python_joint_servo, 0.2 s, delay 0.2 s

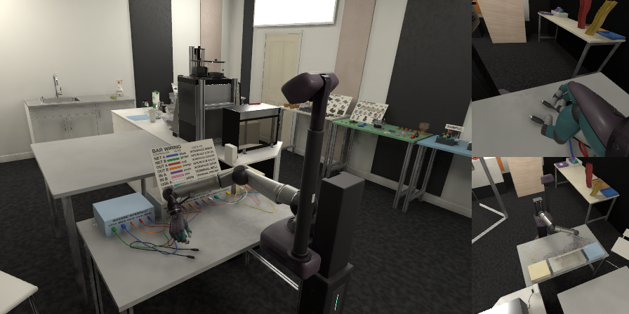R joints -10 86 71 55 147 -93 108, 405 352 62, -30 -36 -88, -77 64 0, 10, tips 17 29 106, 17 65 108, 6 43 74, -10 40 66, -21 39 59. Torso joints 703. Base. Camera -609 924 901, 73 -59 -34, -62 -79 4
arm.servo_j([-0.170, 1.503, 1.231, 0.965, 2.557, -1.629, 1.888])
arm.gripper.move(0.010)
arm.move_thumb(0.017, 0.029, 0.106)
arm.move_index(0.017, 0.065, 0.108)
arm.move_middle(0.006, 0.043, 0.074)
arm.move_ring(-0.010, 0.040, 0.066)
arm.move_little(-0.021, 0.039, 0.059)
torso.move(0.703)
base.move(0.000, 0.000, 0.000)

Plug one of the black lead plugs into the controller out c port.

arm.servo_j([-0.153, 1.585, 1.298, 1.023, 2.498, -1.424, 2.094])
arm.gripper.move(0.011)
arm.move_thumb(0.018, 0.028, 0.107)
torso.move(0.707)
base.move(0.000, 0.000, 0.001)
